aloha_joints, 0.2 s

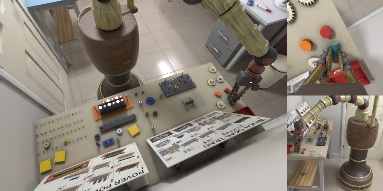R joints -29 66 12 44 -16 55 -99, 788 353 26, 18 -17 -97, 68 74 0, 17. Torso joints 249. Base. Camera 812 -298 774, -38 29 -88, 57 82 2
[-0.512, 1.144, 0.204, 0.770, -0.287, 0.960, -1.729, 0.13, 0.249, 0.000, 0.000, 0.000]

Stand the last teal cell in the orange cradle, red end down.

[-0.513, 1.113, 0.202, 0.787, -0.284, 0.975, -1.734, 0.00, 0.249, 0.000, 0.000, 0.000]
